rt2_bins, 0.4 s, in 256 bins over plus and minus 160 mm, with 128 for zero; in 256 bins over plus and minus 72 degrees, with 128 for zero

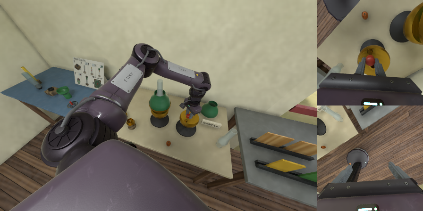R 353 -331 518, 0 0 -100, 0 -100 0, 110. L 563 205 220, 0 -1 -100, 35 94 -1, 26. Base. Head 44 48. Camera 110 54 796, 48 47 -74, 69 -72 0

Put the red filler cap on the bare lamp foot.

0 128 128 128 128 128 128 0 122 130 114 128 128 128 219 128 128 128 128 128
